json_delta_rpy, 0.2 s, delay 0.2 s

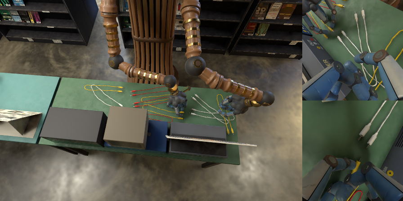R 595 272 810, 34 38 -86, 94 -23 26, 22, tips 0 -2 170, -26 0 114, 2 39 179, -34 0 132. L 607 512 936, -10 -57 -82, -98 18 0, 21, tips 0 19 176, -25 0 114, 0 -22 179, 12 0 157. Base. Camera 1098 121 2061, -41 -6 -91, -9 100 -3

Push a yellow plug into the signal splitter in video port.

{"right": {"grip": 0.09, "thumb": {"thumb_x": 0.0, "thumb_y": -11.4, "thumb_z": 12.1}}}
